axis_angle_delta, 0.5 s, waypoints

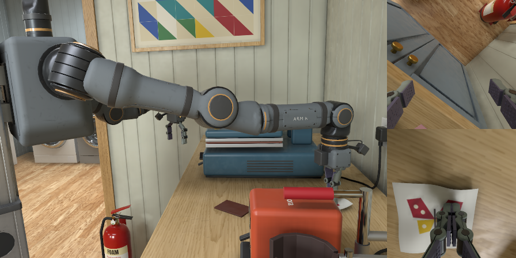R 630 -457 22, 0 0 -100, -41 -91 0, 0. L 640 307 41, 0 0 -100, 0 100 0, 106. Camera -133 -893 400, 57 79 -21, 80 -59 -5

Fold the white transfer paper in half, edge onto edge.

right position: -1.0 1.8 2.4; rotation: 0.40 0.91 0.13 0.1; gripper: 4.9
left position: 0.0 0.0 0.0; rotation: -0.27 -0.96 0.02 0.1
